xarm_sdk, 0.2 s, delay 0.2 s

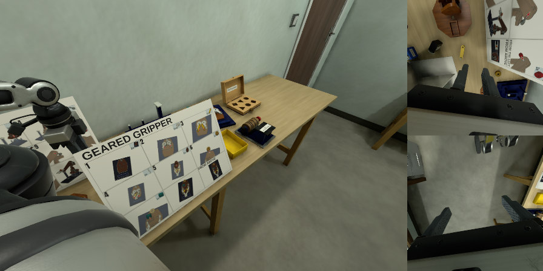R 303 -294 466, 0 0 -100, 0 100 0, 110. L 172 566 160, 0 0 -100, 61 80 0, 30. Base. Head 34 42. Camera 109 48 538, 62 42 -66, 57 -82 0
right.set_servo_cartesian([302.5, -294.4, 466.0, -180.0, 0.0, 180.0])
right.set_gripper_position(850)
left.set_servo_cartesian([171.8, 565.7, 160.4, -179.9, 0.0, 142.7])
left.set_gripper_position(231)
base.move(0.0, 0.0, 0.0)
head.move(34.4, 41.6)

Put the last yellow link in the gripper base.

right.set_servo_cartesian([302.3, -295.0, 466.0, -180.0, 0.0, 180.0])
left.set_servo_cartesian([160.2, 512.6, 97.6, -180.0, -0.1, 141.9])
head.move(34.4, 41.5)
